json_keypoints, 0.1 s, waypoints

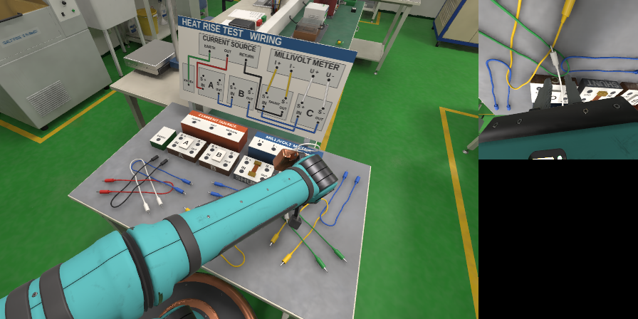R 450 -251 873, 30 6 -95, -18 98 0, 26. Camera 67 -167 1484, 64 13 -76, 21 -98 2
{"arm": {"points": [413.8, -257.9, 987.7, 454.1, -273.2, 873.4, 445.7, -228.3, 873.6]}}

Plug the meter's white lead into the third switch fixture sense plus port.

{"arm": {"points": [412.3, -256.2, 973.3, 453.7, -271.2, 859.4, 445.2, -226.3, 859.5]}}
